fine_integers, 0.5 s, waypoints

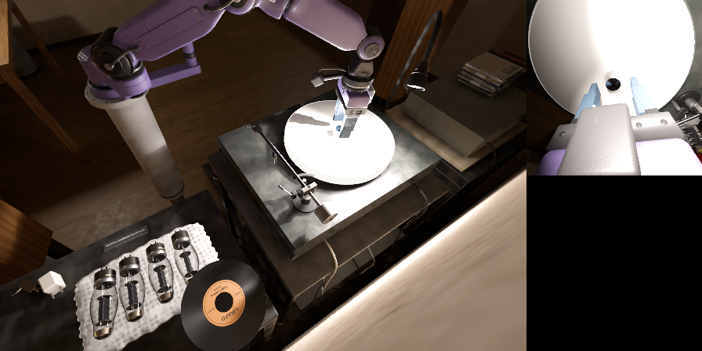R 411 475 164, 1 0 -100, 88 -47 1, 56. Camera 738 29 633, -50 31 -81, 52 85 0
41128,47486,16437,26894,16171,76,5626

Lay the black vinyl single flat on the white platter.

43125,39582,21892,24681,15187,2307,6226
